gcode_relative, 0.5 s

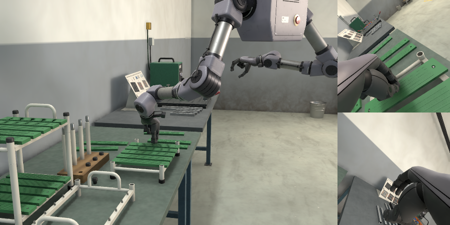R 394 -283 350, 62 11 -78, 74 24 63, 43, tips 15 18 124, 23 76 125, 5 76 125, -11 40 66, -27 38 59. L 344 368 82, 0 0 -100, -60 80 0, 0, tips 15 -45 123, 21 -52 126, 5 -43 121, -11 -40 62, -27 -38 56. Base. Camera -876 1342 556, 74 -64 -21, -66 -75 0

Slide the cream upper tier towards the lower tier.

T1 G91 G1 X0.0 Y0.0 Z0.0 A0.0 B0.0 C0.0 S43.2
T2 G91 G1 X0.6 Y-0.1 Z7.0
T2 M100 (thumb) -3.2 11.4 9.4
T2 M100 (index) 1.1 -6.5 4.6
T2 M100 (middle) 0.0 -5.6 4.9
T2 M100 (ring) -0.2 -2.0 -5.0
T2 M100 (little) -0.3 -1.8 -4.7
